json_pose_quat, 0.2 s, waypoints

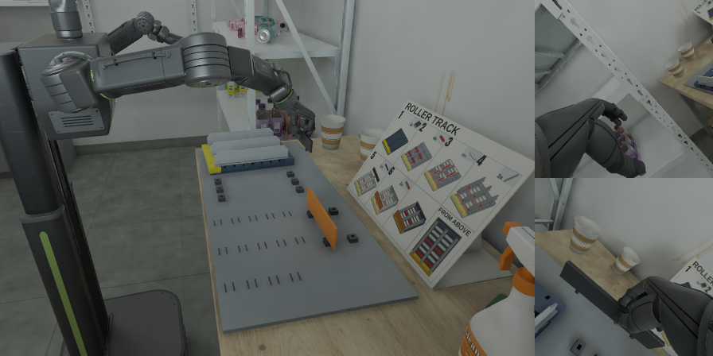R 642 -129 142, 1 0 -100, 100 -4 1, 0, tips 12 34 105, 20 46 105, 5 46 105, -9 36 47, -18 35 43. L 378 435 279, 30 0 -95, -95 1 -30, 63, tips 12 -1 104, 20 -77 105, 5 -77 106, -8 -34 56, -18 -33 50. Base. Camera 252 -1100 541, 25 85 -46, 96 -28 0
{"right": {"position": [0.642, -0.129, 0.142], "rotation": [0.006, 0.721, 0.693, 0.003], "gripper": 0.000, "thumb": [0.012, 0.034, 0.105], "index": [0.020, 0.046, 0.105], "middle": [0.005, 0.046, 0.105], "ring": [-0.009, 0.036, 0.047], "little": [-0.018, 0.035, 0.043]}, "left": {"position": [0.378, 0.435, 0.279], "rotation": [0.108, -0.695, 0.703, -0.110], "gripper": 0.063, "thumb": [0.012, -0.001, 0.104], "index": [0.020, -0.077, 0.105], "middle": [0.005, -0.077, 0.106], "ring": [-0.008, -0.034, 0.056], "little": [-0.018, -0.033, 0.050]}, "base": [0.000, 0.000, 0.000]}

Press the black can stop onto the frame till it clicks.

{"right": {"position": [0.642, -0.056, 0.142], "rotation": [0.010, 0.718, 0.696, 0.011], "thumb": [0.018, 0.071, 0.082], "index": [0.016, 0.028, 0.096], "middle": [0.004, 0.027, 0.093]}, "left": {"rotation": [0.108, -0.694, 0.703, -0.110], "thumb": [0.013, -0.001, 0.104], "index": [0.020, -0.078, 0.105], "ring": [-0.008, -0.034, 0.055]}}
